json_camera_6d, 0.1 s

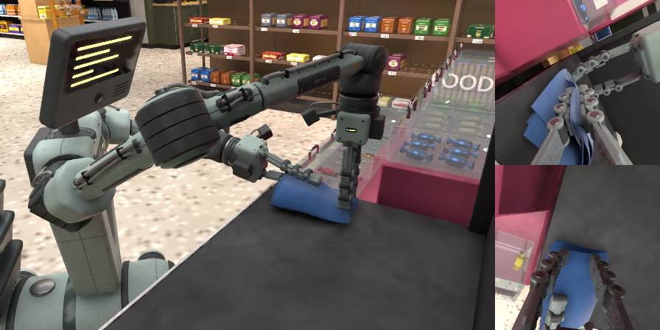R 186 53 761, 0 92 39, -39 36 -85, 39. L 124 34 803, 87 34 -36, 2 -75 -66, 7. Camera 1350, -1 -91 -41
{"right": {"position": [0.186, 0.053, 0.761], "rotation": [0.919, 0.156, -0.361, -0.393, 0.355, -0.848], "gripper": 0.039}, "left": {"position": [0.124, 0.034, 0.803], "rotation": [0.498, -0.564, 0.658, 0.022, -0.751, -0.660], "gripper": 0.007}}

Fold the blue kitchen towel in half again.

{"right": {"position": [0.186, 0.058, 0.762], "rotation": [0.920, 0.156, -0.360, -0.393, 0.351, -0.850], "gripper": 0.039}, "left": {"position": [0.124, 0.032, 0.802], "rotation": [0.499, -0.564, 0.658, 0.022, -0.750, -0.661], "gripper": 0.022}}
